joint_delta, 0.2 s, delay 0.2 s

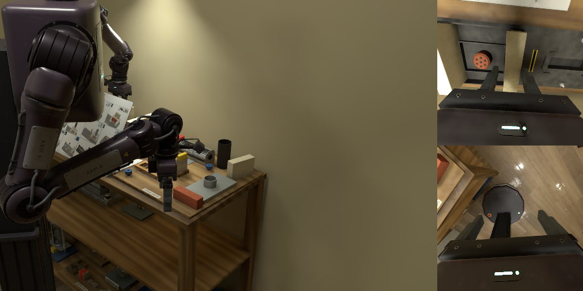R joints -22 8 -24 133 -5 -109 30, 288 -106 188, 0 0 -100, 0 -100 0, 110. L joints 34 91 -92 48 -41 34 -76, 167 773 126, 0 0 -100, -64 77 0, 46. Torso joints 930. Base. Camera 193 -1067 776, 22 89 -41, 98 -21 6

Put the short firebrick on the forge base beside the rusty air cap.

R501499500499500499500500 L559586585699395371518506
